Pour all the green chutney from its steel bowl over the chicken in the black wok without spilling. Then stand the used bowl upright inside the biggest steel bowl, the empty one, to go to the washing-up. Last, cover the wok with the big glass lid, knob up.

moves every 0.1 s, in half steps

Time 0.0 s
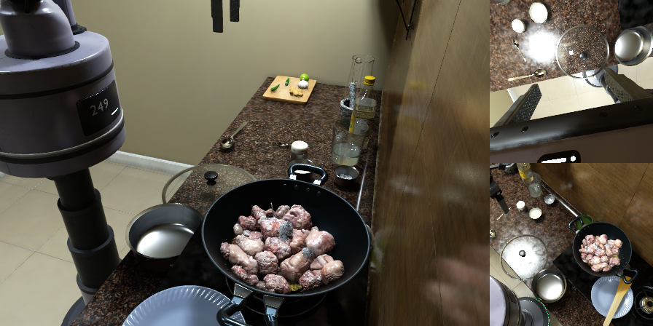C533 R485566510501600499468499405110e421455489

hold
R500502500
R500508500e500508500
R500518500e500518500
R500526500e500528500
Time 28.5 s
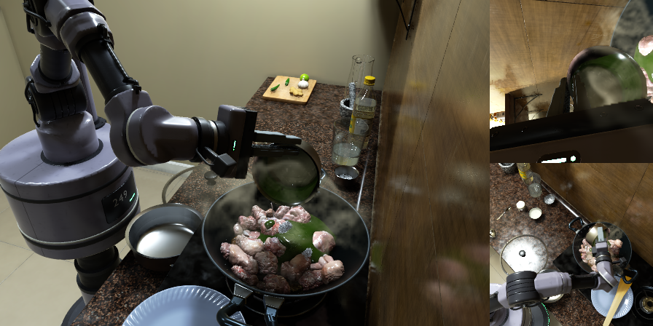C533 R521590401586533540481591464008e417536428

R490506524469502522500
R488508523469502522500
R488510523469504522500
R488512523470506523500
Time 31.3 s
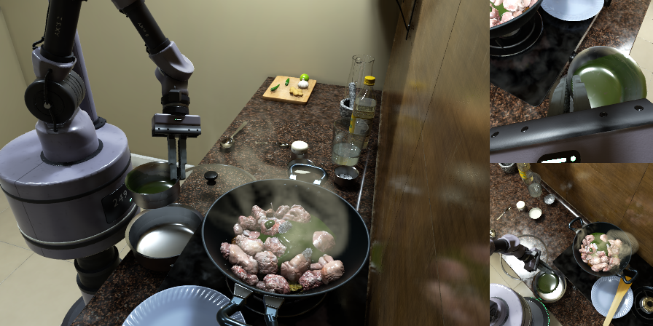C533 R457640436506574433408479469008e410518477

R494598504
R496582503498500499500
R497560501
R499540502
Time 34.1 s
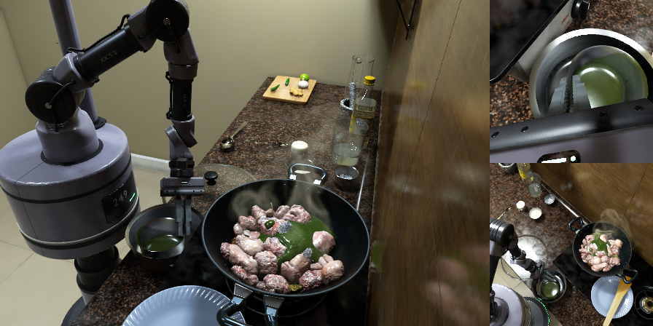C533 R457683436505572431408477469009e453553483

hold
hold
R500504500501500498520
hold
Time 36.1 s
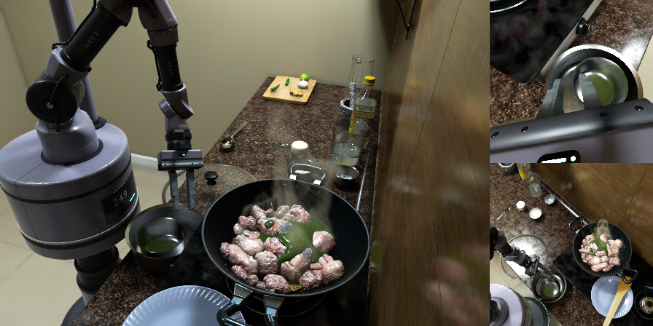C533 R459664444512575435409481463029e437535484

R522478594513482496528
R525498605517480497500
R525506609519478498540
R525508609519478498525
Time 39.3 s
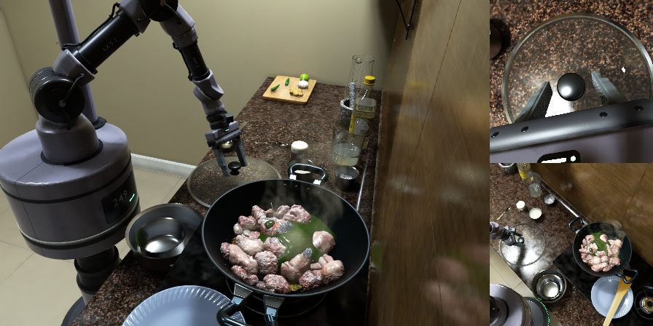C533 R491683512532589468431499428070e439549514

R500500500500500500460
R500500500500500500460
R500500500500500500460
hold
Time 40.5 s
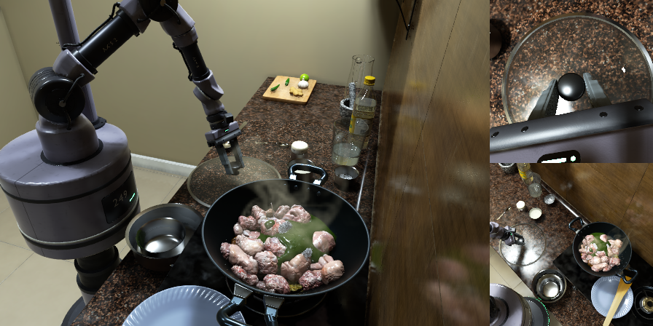C533 R491683512532589469431499428043e439549514

R500490500
R500478500
R498456499
R499438497
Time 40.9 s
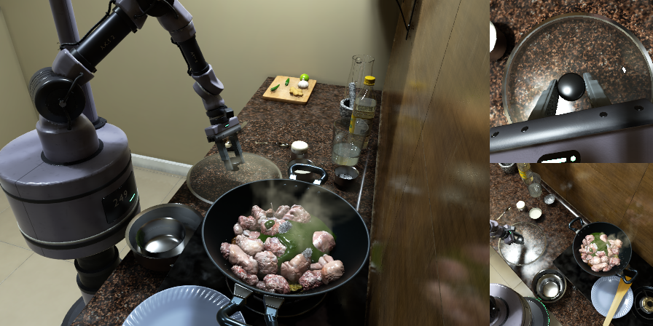C533 R491677512532590469431499427043e437546512

R502414496
R505400494
R506396483
R506398471
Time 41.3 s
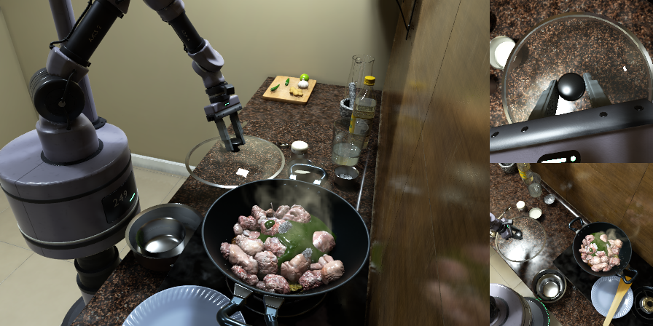C533 R491656510532590469432499427043e428533505

R507400463
R507400461
R510400458
R510400454
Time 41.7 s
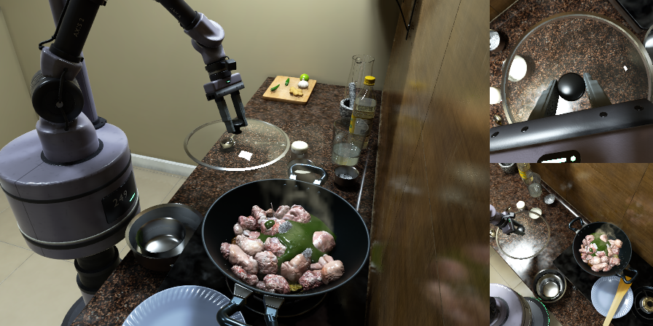C533 R493636501531590469432499427043e418523495

R509402451
R508406445
R511412434499500497500
R517422423
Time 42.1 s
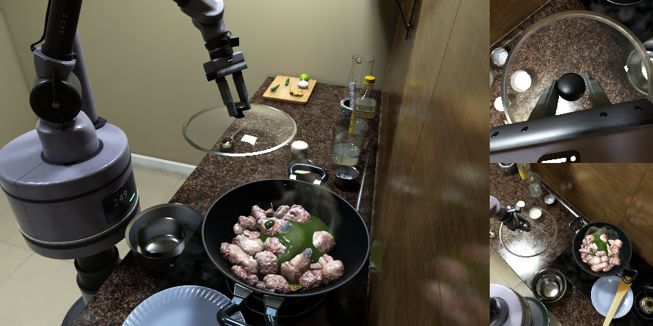C533 R495617488532590470432499426043e408517485

R518434412499500497500
R519444406499498497500
R519458402496496498500
R519472397496498498500
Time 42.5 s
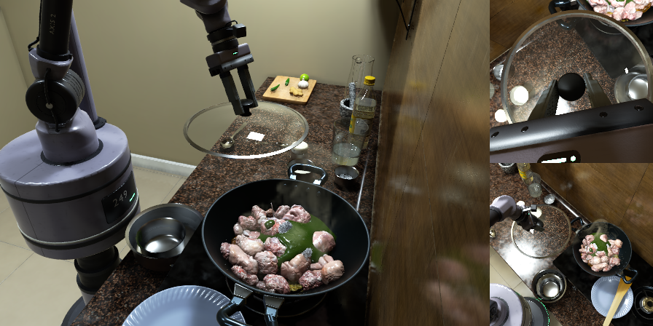C533 R500607468533590471435499424043e403515478

R519486395498498499500
R520490394498496499500
R522492395496496498500
R521492396496496498500
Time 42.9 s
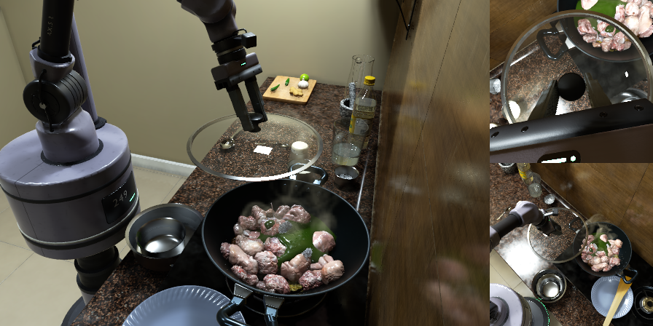C533 R505607445535590473438500421043e406516473

R521492396498496499500
R523492393498496499500
R521494392496498498500
R521494392496496498500
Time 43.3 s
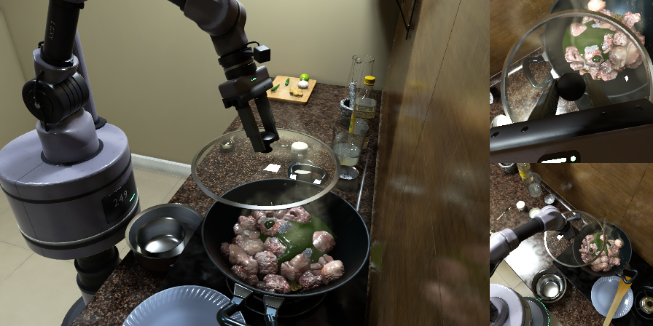C533 R510607423535590474441500419043e413519465

R521494392496496498500
R521492392496496498500
R520494398496496498500
R519496406
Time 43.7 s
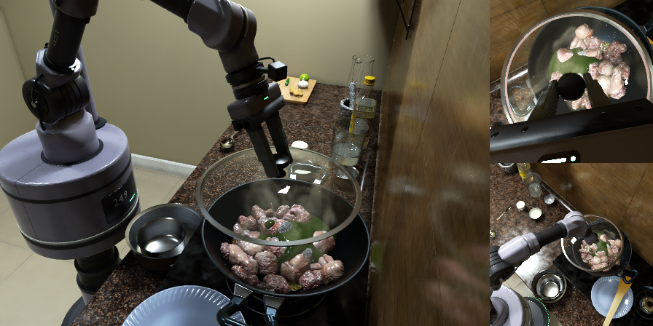C533 R515606400536590476445500416043e421525454

R514500420497498496500
R512504437
R507508459498500499500
R505510478
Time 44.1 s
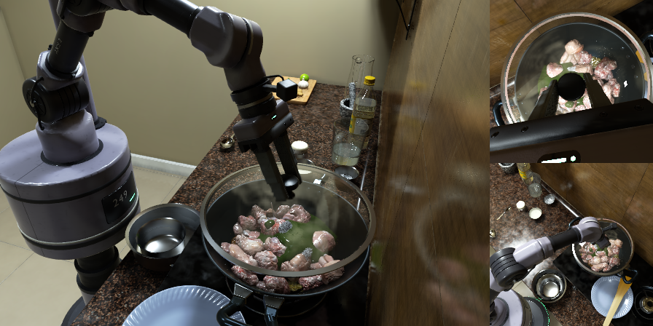C533 R518609389537590476446500416043e426531446

R500504491498498499500
hold
R497494501
hold
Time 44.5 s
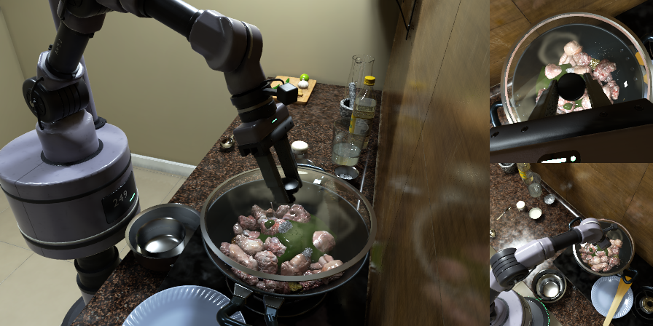C533 R518610388538589476447499415043e426532445

hold
hold
R497494501
hold
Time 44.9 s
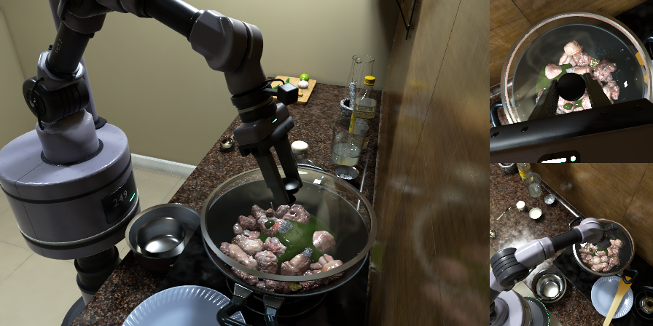C533 R518610388538589476447499415043e426532445

R497494501
hold
hold
hold
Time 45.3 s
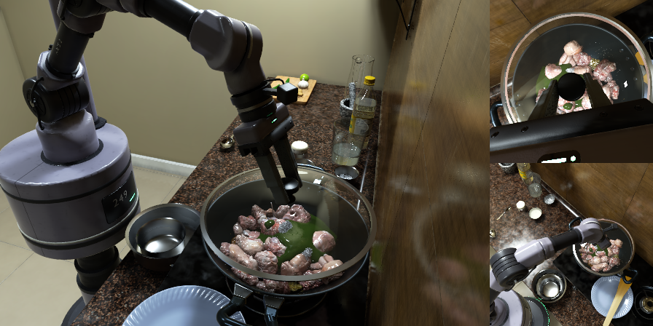C533 R518610388538589476447499415043e426532445

R497502501
R497512501502500501500
R497522501
R498528499
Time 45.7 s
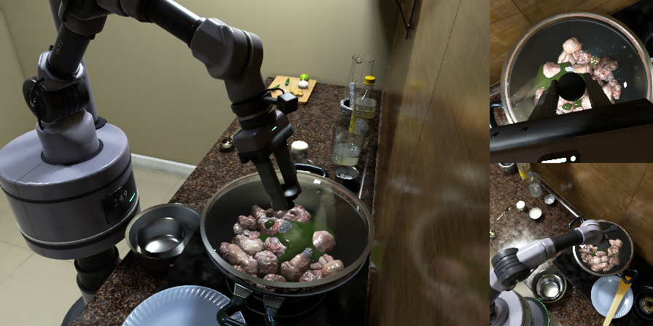C533 R518614388537590476447500415043e427533445

R497524501499500502500
R496516503
R499512502
R499510502
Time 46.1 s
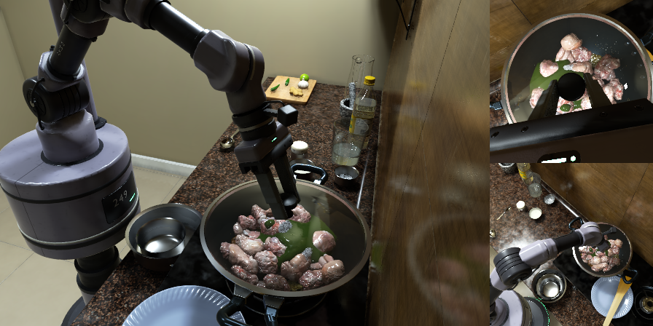C533 R518619388536590476447499415043e428534444

hold
hold
R496498498
hold
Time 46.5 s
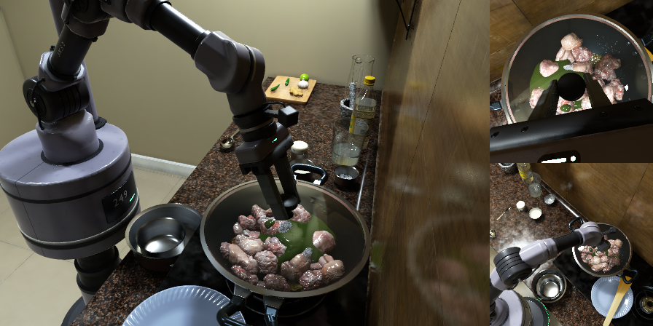C533 R518619388536590476447499415043e428534444

R498502499501502498527
hold
hold
hold
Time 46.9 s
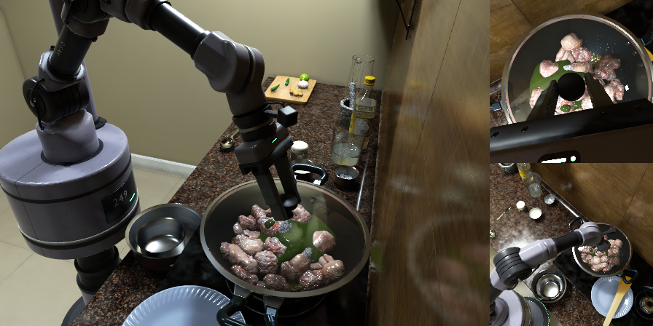C533 R518619388536590476447499415058e428534444

hold
hold
hold
R496492503
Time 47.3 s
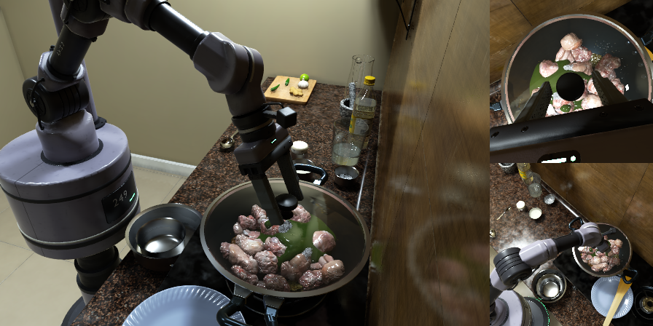C533 R518619388537590476446499416070e428534444

R491478504
R484462510
R474448516
R460438527
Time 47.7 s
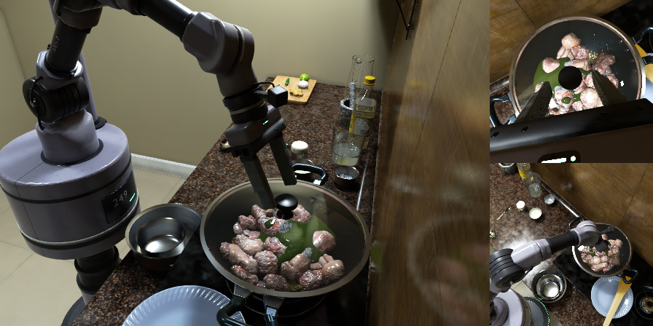C533 R513610391537590476446500416070e424529447

R447436534
R447442534
R453454530
R467470521
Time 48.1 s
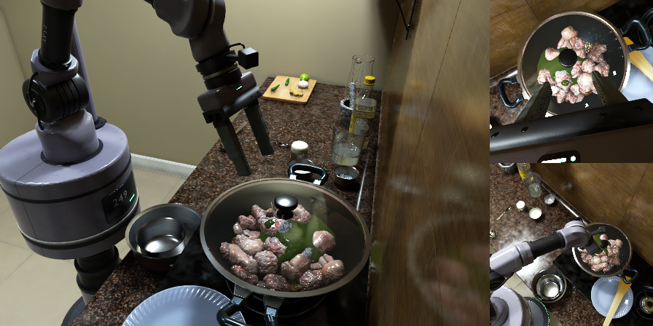C533 R502598397537589476446500416070e412521454

R479484514
R490494506
hold
hold
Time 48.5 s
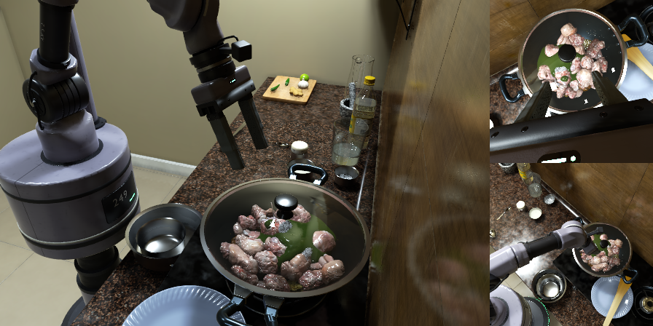C533 R500597398537590476446499416070e409519456

hold
hold
hold
R503500499
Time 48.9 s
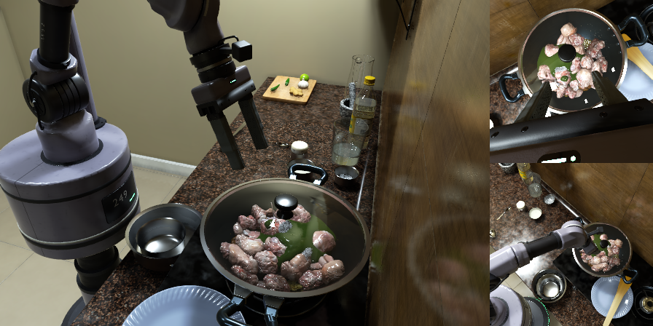C533 R501597398537590476446499416070e409519456

hold
hold
hold
hold
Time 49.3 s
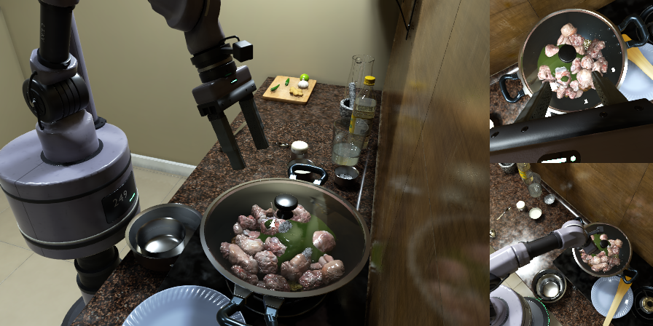C533 R501597398537590476446499416070e410520456

hold
hold
hold
hold
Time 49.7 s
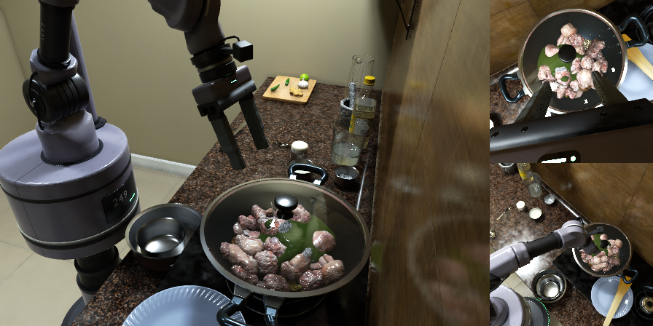C533 R501597398537590476446499416070e410520456

hold
hold
hold
hold
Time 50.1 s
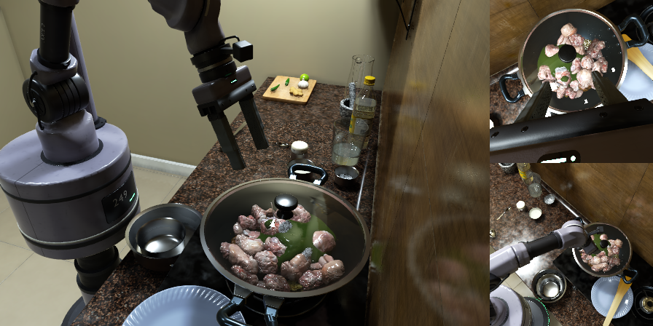C533 R501597398537590476446499416070e410520456

hold
hold
